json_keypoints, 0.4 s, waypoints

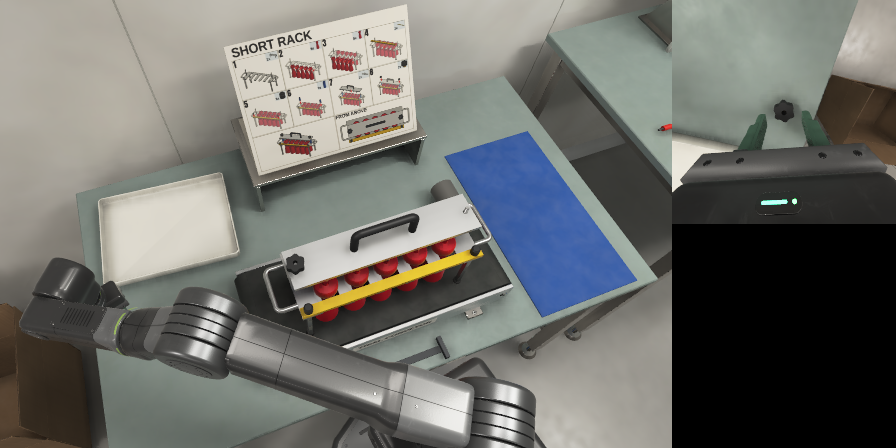R 625 487 56, 0 0 -100, -13 99 0, 50. Base. Camera 96 255 1082, 43 -26 -87, -50 -86 1
{"arm": {"points": [624.9, 486.9, 175.8, 629.5, 452.1, 55.7, 620.1, 521.7, 55.8]}, "base": [0.0, 0.0, 0.000]}

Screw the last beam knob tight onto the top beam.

{"arm": {"points": [624.5, 486.2, 139.8, 629.1, 451.5, 19.8, 619.8, 521.1, 19.8]}, "base": [0.0, -0.1, 0.000]}
